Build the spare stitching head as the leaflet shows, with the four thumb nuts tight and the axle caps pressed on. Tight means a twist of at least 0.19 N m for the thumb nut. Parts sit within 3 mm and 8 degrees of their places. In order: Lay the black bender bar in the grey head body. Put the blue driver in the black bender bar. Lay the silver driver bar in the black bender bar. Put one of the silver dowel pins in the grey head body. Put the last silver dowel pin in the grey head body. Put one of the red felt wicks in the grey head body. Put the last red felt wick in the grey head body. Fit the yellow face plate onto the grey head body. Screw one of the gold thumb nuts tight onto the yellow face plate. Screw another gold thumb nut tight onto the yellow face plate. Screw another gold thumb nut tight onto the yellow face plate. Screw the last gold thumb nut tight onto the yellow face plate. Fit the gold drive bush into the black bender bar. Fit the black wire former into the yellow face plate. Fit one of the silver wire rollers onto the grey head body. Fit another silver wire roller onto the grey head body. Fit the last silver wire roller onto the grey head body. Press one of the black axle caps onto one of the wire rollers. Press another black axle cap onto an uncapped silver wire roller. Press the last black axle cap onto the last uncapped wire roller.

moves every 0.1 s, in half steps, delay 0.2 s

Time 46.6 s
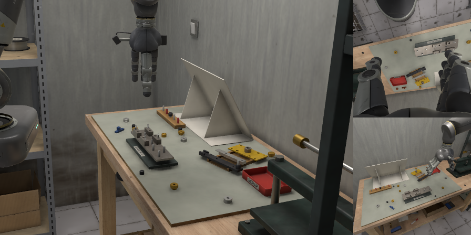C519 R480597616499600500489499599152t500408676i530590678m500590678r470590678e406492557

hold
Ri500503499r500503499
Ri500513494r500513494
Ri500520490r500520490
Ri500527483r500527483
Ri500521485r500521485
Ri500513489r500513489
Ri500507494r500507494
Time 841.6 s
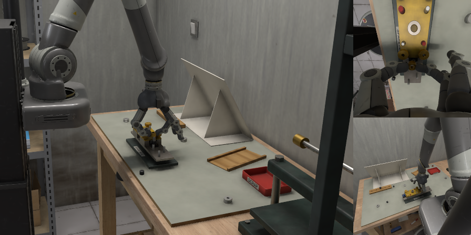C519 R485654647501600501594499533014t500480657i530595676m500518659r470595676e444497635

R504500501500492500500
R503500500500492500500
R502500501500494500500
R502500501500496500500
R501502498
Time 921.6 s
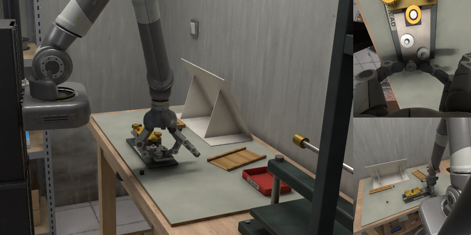C519 R492664624501600502598499521037t500469658i530622659m500529660r470624657e460502622

R500460500m500499500e499460502
R500450500e491454498
R499452502e493454499
R499458502e497458500
R500464500e502462501
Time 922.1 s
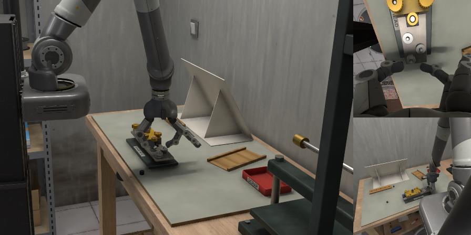C519 R492653624501600502598499521036t500469658i530622659m500529660r470625657e458492622

R501462498e500462500
R500460500e500460500
R500462500e503462500
R500474500e513468500
R500488500e513484500
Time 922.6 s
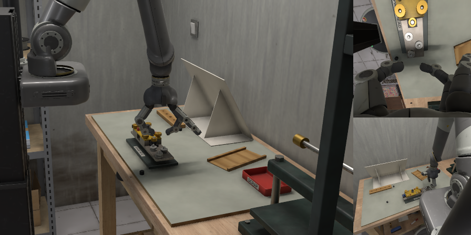C519 R492642624501600502598499521036t500469658i530622659m500529660r470625657e458481622

Re504496501
hold
hold
hold
R500504497500502500500t500503500i500503498m500496500
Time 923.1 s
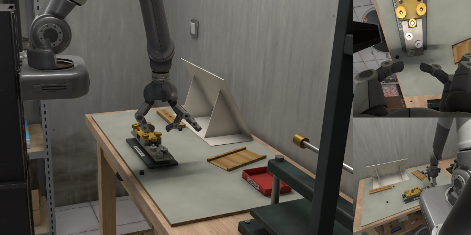C519 R492641624501600502598499521036t500469658i530622659m500529660r470625657e460479622

R498508493500506500500t500501500i500502498m500497499r500499500
R495514491500510500500t500503499i500499500m500495498r500496503
R491520485500514497500t500499500i500501499m500499500r500501499
R489526481500518497500t500502499i500499501m500496499r500500501
R489530479501520498500t500502500i500502499m500500501r500502499
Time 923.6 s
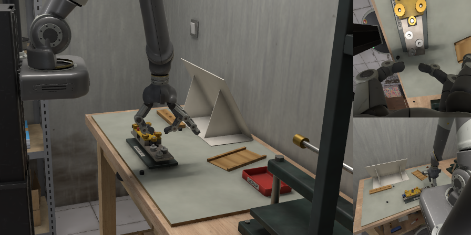C519 R491644622502600502599498514030t500471658i530623658m500524659r470623658e463481621

R487532477500520497500i500501500m500498500r500500501
R487532477500522497500t500504499i500495504m500495498r500497503
R486532479500522497500t500501500i500499500m500499500r500500499
R483534479500520497500t500501500i500503497m500502501r500502498
R479534481501518498500i500505496
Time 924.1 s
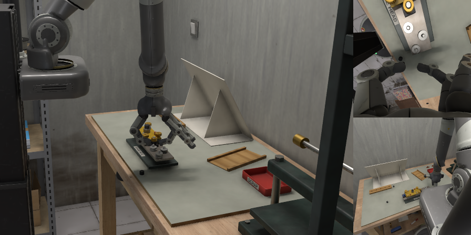C519 R487653615504600501600496493024t500473657i530618663m500521658r470622659e471487616

R476534486501518498500i500505496
R474536487500518497500i500505496
R474536487500518497500i500503497
R476530489500516500500
R480526490500514500500
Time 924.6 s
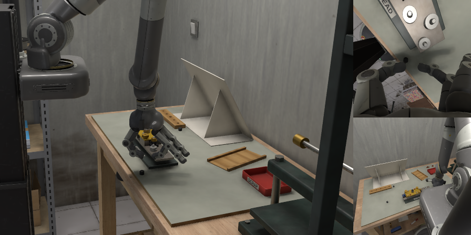C519 R481662611506600500597494477026t500474657i530624658m500523660r470625656e479495610

R486518492500510497500
R492510497
R497504500500502500500
R500502500
R500500500
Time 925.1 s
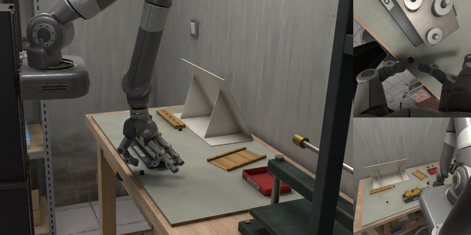C519 R476668609507600500594494467026t500474657i530625657m500524660r470625656e485502604

hold
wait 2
R500502500
R500506500
R500508500
R500508500
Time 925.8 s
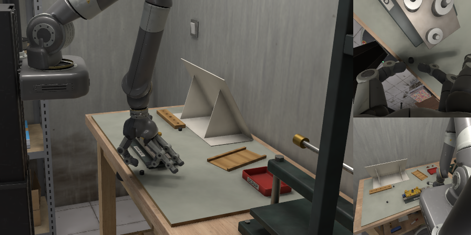C519 R476668609506600500594494467026t500474657i530625657m500524660r470625656e485503604

R500510500
R500510500
R500510500
R500510500
R500510500
